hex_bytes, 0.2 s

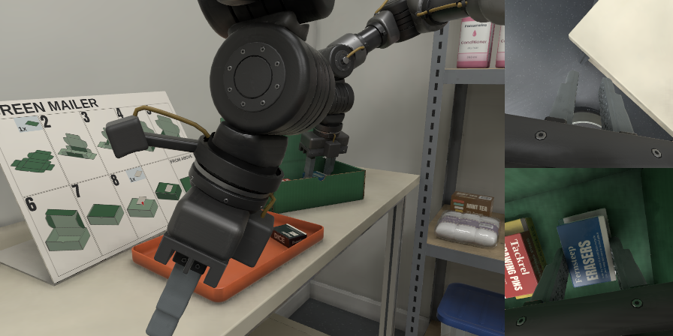R 163 261 976, -10 97 23, 91 0 41, 44. L -71 197 300, -42 91 4, 11 0 99, 24. Base. Camera 308, 0 23 97, 100 1 0

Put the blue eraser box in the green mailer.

7E67FD837800800800B01800800800800800800C7C800800800
